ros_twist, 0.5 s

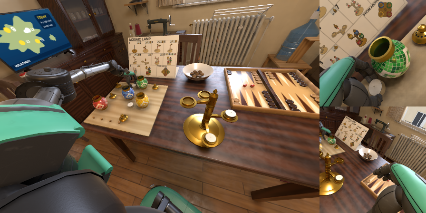R 512 -228 346, -10 37 -92, 73 66 19, 96, tips 15 -12 123, 21 106 124, 4 106 125, -13 107 122, -28 104 102. L 562 640 35, 0 0 -100, -100 -10 0, 31, tips 15 -23 124, 24 -69 126, 6 -70 126, -9 -40 61, -21 -40 55. Base. Head 35 37. Camera 154 51 475, 52 46 -72, 57 -81 -11

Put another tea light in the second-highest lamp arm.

right_twist: {linear: {x: 0.000, y: 0.000, z: 0.000}, angular: {x: 0.00, y: 0.00, z: 0.00}}
right_gripper: {position: 0.096}
right_thumb: {thumb_x: 0.000, thumb_y: 0.000, thumb_z: 0.000}
right_index: {index_x: 0.000, index_y: 0.000, index_z: 0.000}
right_middle: {middle_x: 0.000, middle_y: 0.000, middle_z: 0.000}
right_ring: {ring_x: 0.000, ring_y: 0.000, ring_z: 0.000}
right_little: {little_x: 0.000, little_y: 0.000, little_z: 0.000}
left_twist: {linear: {x: 0.000, y: -0.001, z: 0.055}, angular: {x: 0.00, y: 0.00, z: 0.00}}
left_gripper: {position: 0.016}
left_thumb: {thumb_x: 0.000, thumb_y: 0.000, thumb_z: 0.000}
left_index: {index_x: 0.000, index_y: 0.000, index_z: 0.000}
left_middle: {middle_x: 0.000, middle_y: 0.002, middle_z: -0.002}
left_ring: {ring_x: -0.002, ring_y: -0.001, ring_z: -0.006}
left_little: {little_x: -0.001, little_y: -0.001, little_z: -0.005}
cmd_vel: {linear: {x: 0.000, y: 0.000}, angular: {z: 0.000}}
head: {pan: 0.00, tilt: 0.00}
